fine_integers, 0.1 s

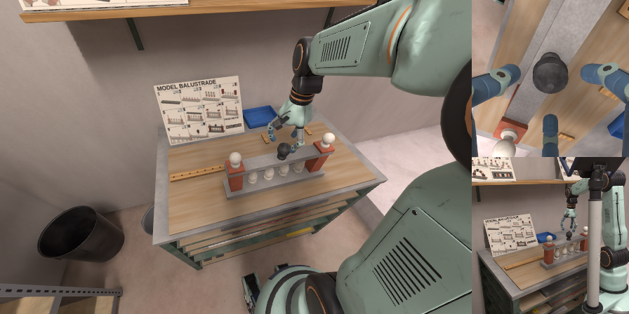R 390 -70 262, 0 0 -100, 100 1 0, 68, tips 0 -42 147, 36 21 146, -36 21 147. Base. Head -14 50. Camera 47 191 646, 62 -16 -77, -24 -97 0
39038,-6985,26184,22155,22267,-6,6782,0,-4157,14666,3647,2099,14632,-3638,2114,14654,0,0,0,-2440,8717

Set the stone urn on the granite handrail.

38528,-7785,28784,22162,22272,-13,7415,0,-4458,14666,3946,2300,14632,-3938,2214,14654,17,-5,1,-2443,8733
